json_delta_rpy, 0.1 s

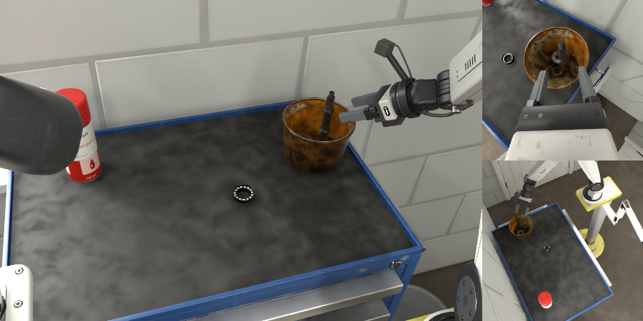R 570 -52 131, 63 55 -56, 66 -75 0, 48. Camera -85 383 679, 70 -24 -67, -29 -96 3

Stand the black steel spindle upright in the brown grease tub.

{"arm": {"position": {"x": -7.5, "y": -5.8, "z": 17.3}}}
